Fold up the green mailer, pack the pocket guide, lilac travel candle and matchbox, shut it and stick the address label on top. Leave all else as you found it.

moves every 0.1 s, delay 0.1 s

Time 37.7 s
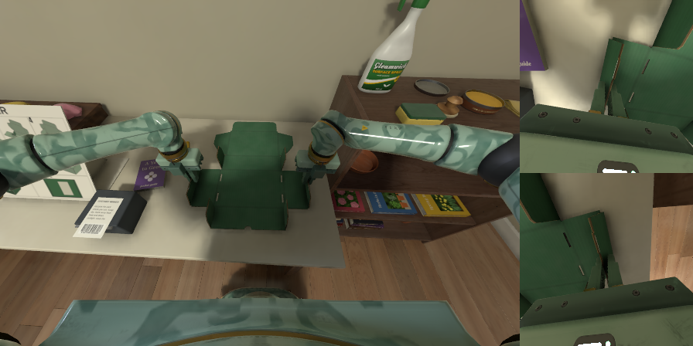C554 R540620329498600500600502497004e604553294 L443622331501600501600499497004e387554286 E500554

hold
hold
hold
R496498500499500498500 L505498499499500502500
R494490500499500494500 L508491499499500506500
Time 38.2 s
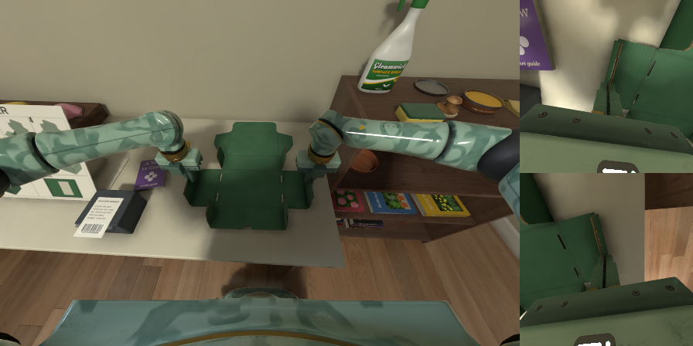C554 R541620329501600500600499497002e603552295 L443622331498600500600502497002e388554287 E500554

R490482500500500491500 L512483499499500508500
R486478499500500490500 L516478498500500509500
R480478499500500490500 L519477498500500510500
R477480500499500491500 L522479500500500510500
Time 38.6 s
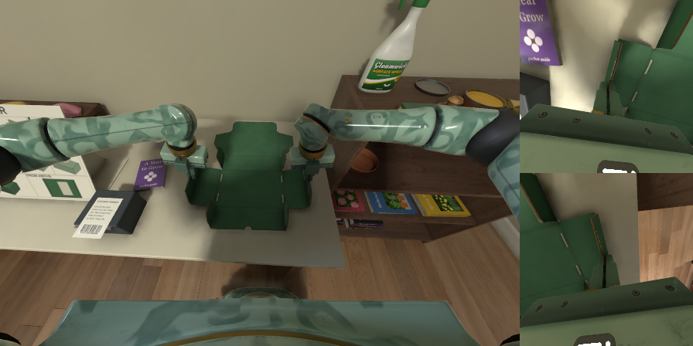C555 R538614329517599500599483497002e594545300 L446616331483598500598517497002e395548293 E500554

R475483500499500492500 L524482500500500508500
R476488499499500493500 L524487499500500507500
R484495499
R496502499500500503500 L505502499499500496500
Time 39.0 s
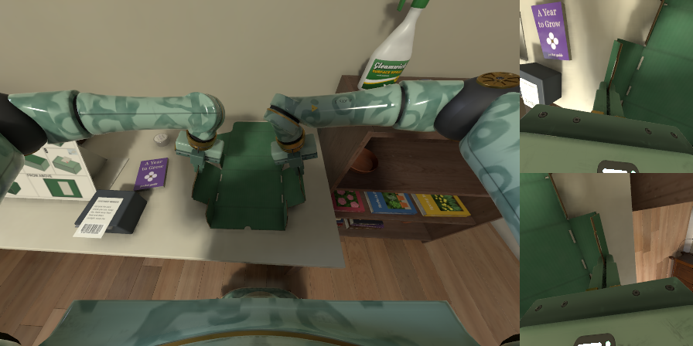C554 R531607329532595499595468497003e578538306 L452608331467594501594533497002e408540302 E500554

R506508499500500509500 L495508500499500491500
R512513499500499512500 L488514501499500488500
R514516499500499514500 L486517501499499486500
R513516499500500514527 L487517502499499486527
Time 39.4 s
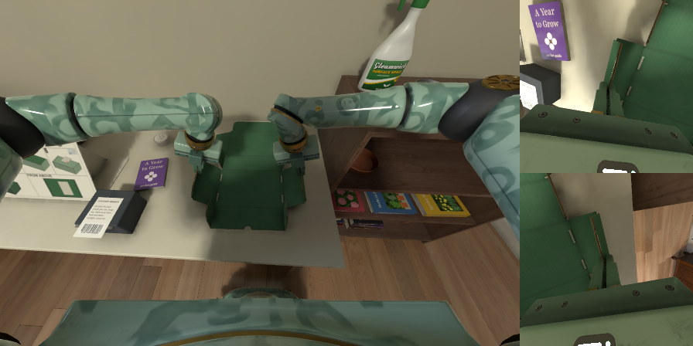C554 R532608329529596499596471497003e584540305 L451609331470595501595530496003e403543300 E500554

R508510500500500511500 L493511501499499489500
R503502500500500507534 L497503500499499493525
R500486499 L500487499500500496500
R496475499500498502514 L503475498500499498514
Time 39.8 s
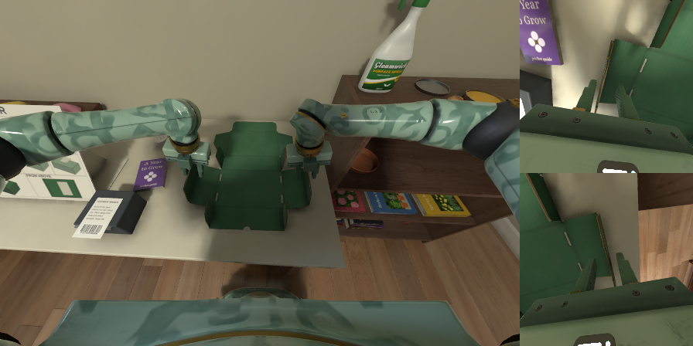C555 R537612329515599500599485497036e594544300 L447614331484599500599516497036e395548293 E500554

R490477503499490503500 L504477495500492498500
R484486506498481504507 L504486490501485497508
R478494509498473504500 L504494486501479497500
R475499509498468503508 L507498483501474497509
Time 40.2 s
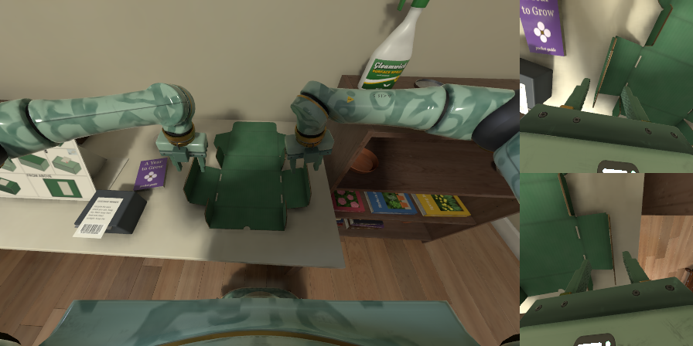C555 R533604330511599500599489513057e593539301 L448605329487599499599513508058e393543293 E500554

R472502510498466503500 L509500482502472498500
R470502511499465504507 L510501481502472498508
R471501510499466504500 L510500481501472498500e498492499
R472501509498466503509 L509499481501472498508e498491499
